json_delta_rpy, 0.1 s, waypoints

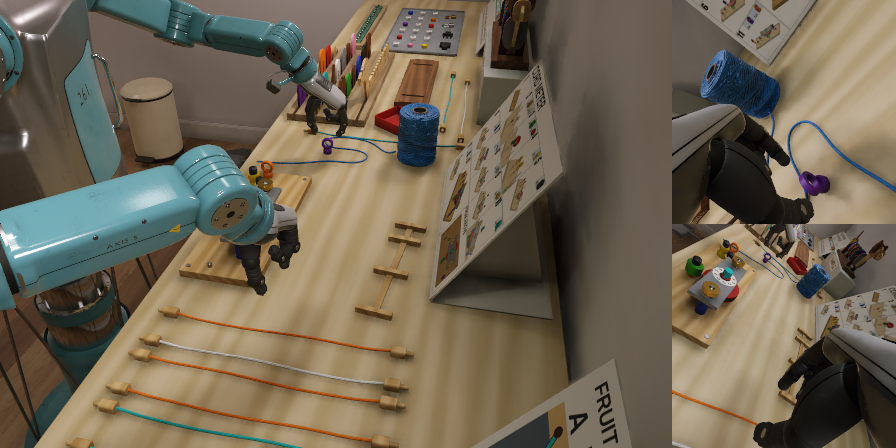R 390 -340 152, 0 0 -100, 62 79 0, 25, tips 15 19 124, 15 75 125, 7 43 74. L 558 236 61, -3 22 -98, -94 32 10, 25, tips 15 -19 124, 15 -75 125, 6 -43 74. Base. Camera 376 -909 643, 14 79 -59, 98 -18 -1

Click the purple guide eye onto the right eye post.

{"right": {"position": {"x": 0.3, "y": 0.2, "z": -0.2}, "rotation": {"roll": 0.2, "pitch": -0.1, "yaw": 0.3}, "thumb": {"thumb_x": -0.1, "thumb_y": -0.1, "thumb_z": 0.0}, "index": {"index_x": 0.1, "index_y": -0.6, "index_z": 0.0}, "middle": {"middle_x": 0.0, "middle_y": 0.0, "middle_z": 0.1}}, "left": {"position": {"x": 0.6, "y": 0.3, "z": -0.3}, "rotation": {"roll": 0.0, "pitch": -0.2, "yaw": 0.0}, "grip": 0.27, "thumb": {"thumb_x": 0.1, "thumb_y": -0.1, "thumb_z": 0.0}, "index": {"index_x": -0.1, "index_y": 0.3, "index_z": -0.2}, "middle": {"middle_x": 0.2, "middle_y": -0.3, "middle_z": -1.0}}, "base": {"forward": -0.5, "left": 0.0, "turn_left": 0.0}}
